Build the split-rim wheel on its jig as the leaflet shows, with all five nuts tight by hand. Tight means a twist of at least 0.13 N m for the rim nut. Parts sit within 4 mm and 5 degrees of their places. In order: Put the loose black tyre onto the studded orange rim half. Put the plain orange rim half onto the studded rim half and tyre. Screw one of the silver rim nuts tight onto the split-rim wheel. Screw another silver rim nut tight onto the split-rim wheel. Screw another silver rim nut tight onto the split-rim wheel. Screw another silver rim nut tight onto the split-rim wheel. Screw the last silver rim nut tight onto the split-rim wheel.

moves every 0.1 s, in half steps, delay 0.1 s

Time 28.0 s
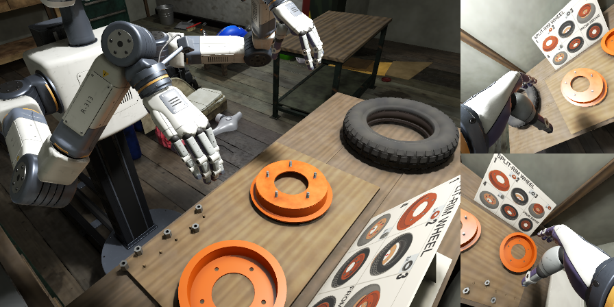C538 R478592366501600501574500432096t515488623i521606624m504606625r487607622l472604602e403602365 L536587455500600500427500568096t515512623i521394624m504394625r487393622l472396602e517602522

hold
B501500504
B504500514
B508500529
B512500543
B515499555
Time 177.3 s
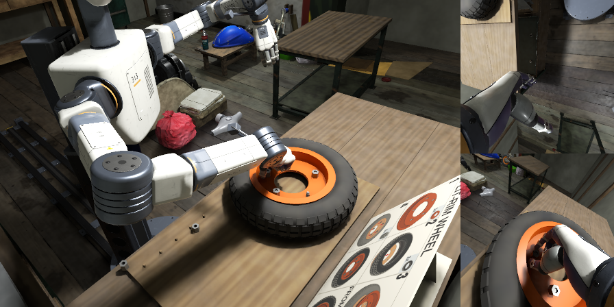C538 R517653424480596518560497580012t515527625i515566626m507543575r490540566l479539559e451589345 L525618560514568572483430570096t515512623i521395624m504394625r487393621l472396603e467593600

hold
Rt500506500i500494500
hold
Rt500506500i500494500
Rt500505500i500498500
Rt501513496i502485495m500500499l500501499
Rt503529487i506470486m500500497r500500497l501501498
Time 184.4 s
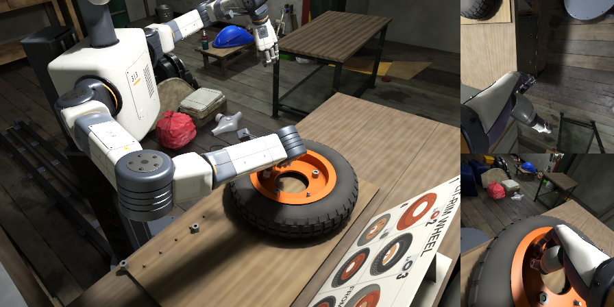C538 R517653424475596510528497596009t515530624i515564625m506543574r490540566l478539559e458593350 L525618560514568572483430570096t515512623i521395624m504394625r487393621l472396603e467593600

Rt500505500i500495500
Rt500501500i500498500
R502500500500514500500t501517494i503483494m500500498r500500499l501501499
R500500500500528500500t503532485i506469484m500500497r500500497l501501498
R500500498500536500500t505542477i508461476m500500497l501501497
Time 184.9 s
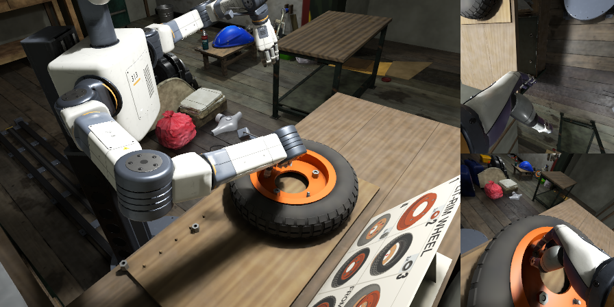C538 R517653424476596512536497593003t515533624i516559625m506543572r490540565l479539558e456593349 L525618560514568572483430570096t515512623i521395624m504394625r487393621l472396603e467593600

R500498498500538500500i508463477m500500497r500500497
R500498498500538500500i508462476m500500497r500500497l500500498e472478483
R500498498500538500500m500500497r500500497l500500498
R502500498500538500500t509540478m500500497r500500497l500500498
R502500498500538498500
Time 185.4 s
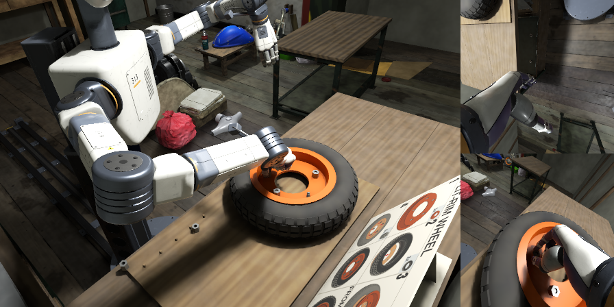C538 R517653424480596519564498577001t511535623i516559625m507544568r490540560l479540554e450589345 L525618560514568572483430570096t515512623i521395624m504394625r487393621l472396603e468594599

R502500498500538498500m500500497r500501497l500501498
R502500498500540500500
R504500498500538500500t514539478m500500497l500501498
R504500496500538500500
R504500496500538498500t517539478m500501498r500501499l500501499e492484497
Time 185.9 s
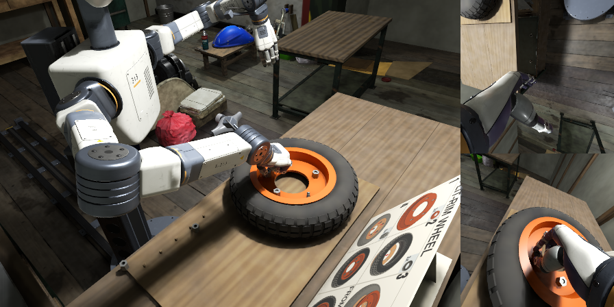C538 R517653424487596524583498556000t507536623i517559625m507544564r490541557l478541552e447583344 L525618560514568572483430570096t515512623i521395624m504394625r487393621l472396603e468594599

R504500496500538498500
R504500496500526498500
Rt520538478i507463477r499501499
hold
Rt522538478
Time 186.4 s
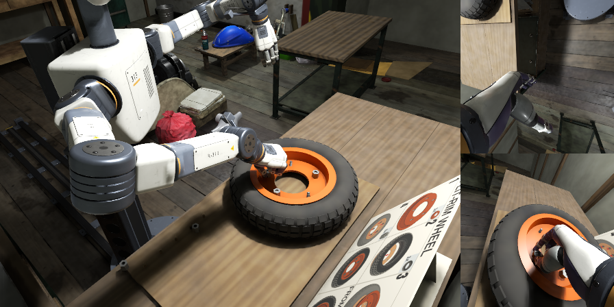C538 R517653424492596526593497538000t505537622i517558625m507545563r490543556l478542551e446581343 L525618560514568572483430570096t515512623i521395624m504394625r487393621l472396603e467593600

hold
hold
Rt523539477
hold
hold
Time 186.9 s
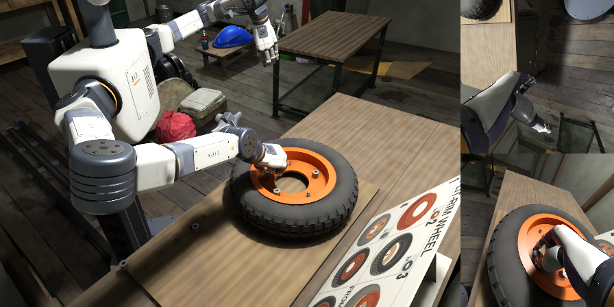C538 R517653424492596526593497538000t506537622i517559625m507545563r489543556l478542551e446581343 L525618560514568572483430570096t515512623i521395624m504394625r487393621l472396603e467593600

R506500495498514500500
R504500496498522500500
R504500496500520500500
hold
hold
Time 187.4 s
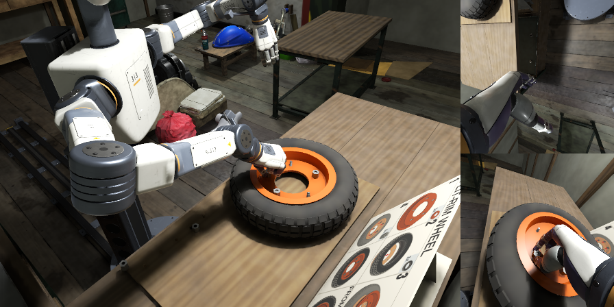C538 R517653424494596527596498528000t507537622i517559625m507545563r489543556l478542551e445582343 L525618560514568572483430570096t515512623i521395624m504394625r487393621l472396603e467593600

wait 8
R500500500500500500500
hold
hold
hold
R504500498498494498500t520537481i506464479
R506498495498484498500t511517494i501483493
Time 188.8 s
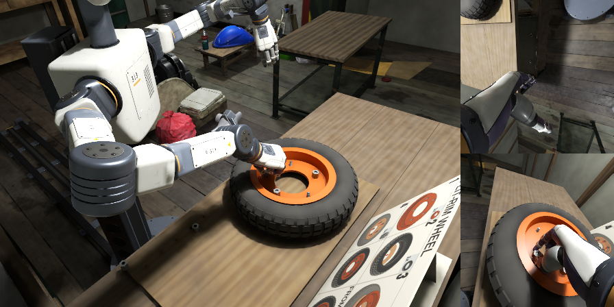C538 R517653424494596527596498529000t506537622i517559625m507545563r489543556l478542551e445582343 L525618560514568572483430570096t515512623i521395624m504394625r487393621l472396603e467593600

R507496495500478500500t500499500i500501500
R507496495500476500500t500498500i500503500
R506492495500478500500t500497500i501504500
R502486498500480500500t504494500i500507500m500499504r500498502l500499501
R500476498500484500500t507493501i499506500m500499506r500498506l501498505
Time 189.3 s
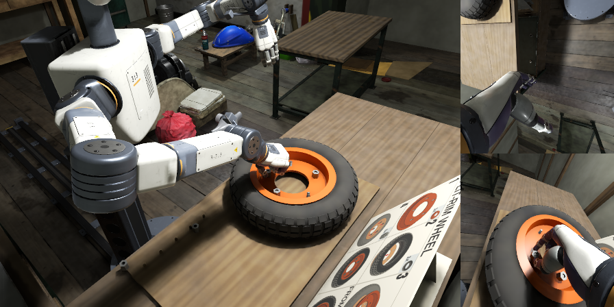C538 R518652423490596525590498544005t506533623i517562625m507545563r489543556l478542551e446581343 L525618560514568572483430570096t515512623i521395624m504394625r487393621l472396603e467593600

R500466498500488500500t506495501i498502500m500500506r500500505l500499503e494490499
R498450496t504499501m500500506r500500503l501499505e485482496
R489436491500496500500t502500501m500500505r500500502l501499504e475482491
R461436474500490498500m500499503r500500502e445492476
R431446458498482496500t501500500m500500502r500500502l500500502
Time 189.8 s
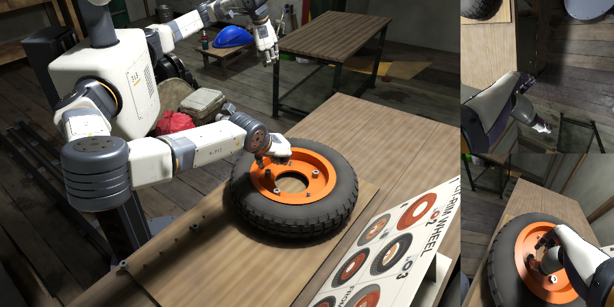C538 R516641422488596524585497553013t514527624i515566625m507544572r490541562l479539558e440578341 L525618560514568572483430570096t515512623i521395624m504394625r487393621l472396603e467593600

R409468442495472494500r500500502
R400486435495466494500r500500502l500500501
R398498431495464494500
R398500431495464493500
R397500429495462493500r500499501
